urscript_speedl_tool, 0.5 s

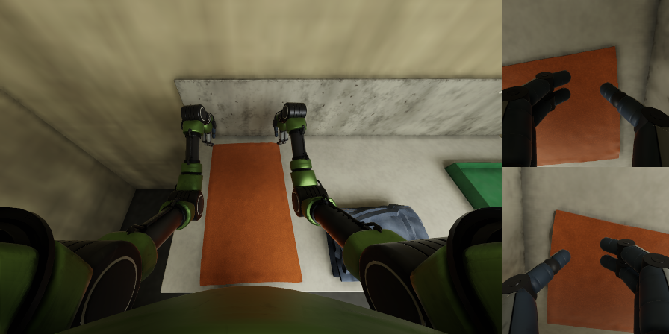R 146 666 603, -1 100 0, 32 0 -95, 34, tips 0 -26 146, 12 25 146, -12 25 147. L -204 666 593, 0 100 0, 23 0 97, 34, tips 0 26 146, 12 -25 147, -12 -25 146. Base. Head 0 57. Camera 782, 0 84 54, 100 0 0

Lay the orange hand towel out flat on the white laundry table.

speedl(in_tool([0.000, 0.000, 0.007, 0.00, 0.00, 0.00]), a=5) # right
rq_move(184) # right
set_thumb([0.000, 0.000, 0.000]) # right
set_index([0.000, 0.000, 0.000]) # right
set_middle([0.000, 0.000, 0.000]) # right
speedl(in_tool([-0.002, -0.002, 0.008, 0.00, 0.00, 0.00]), a=5) # left
rq_move(186) # left
set_thumb([0.000, 0.000, 0.000]) # left
set_index([0.000, 0.000, 0.000]) # left
set_middle([0.000, 0.000, 0.000]) # left
set_base([0.000, 0.000, 0.000])
set_head([0.00, 0.00])
